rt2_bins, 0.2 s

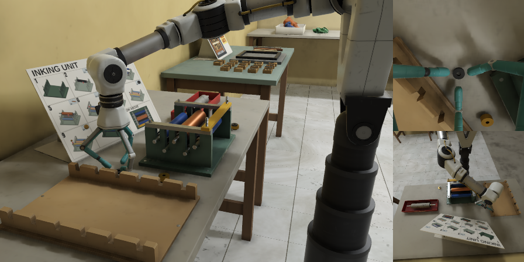R 610 81 -5, 0 0 -100, -90 -44 0, 36, tips 0 -24 167, 21 12 167, -21 12 167. Camera 179 836 457, 24 -90 -37, -97 -26 0

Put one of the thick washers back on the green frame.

0 128 128 121 128 128 128 202 128 128 128 128 128 128 128 128 128
